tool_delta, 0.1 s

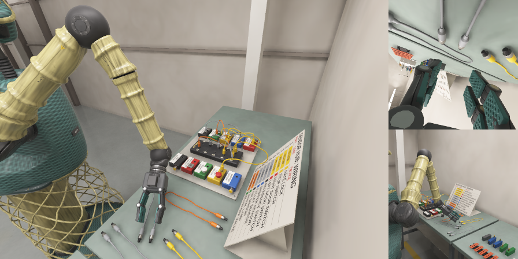R -180 567 365, -10 45 -89, 99 0 -11, 50. Base. Camera 1510, -3 52 85, 100 5 0

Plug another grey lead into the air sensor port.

R500500500500501500500
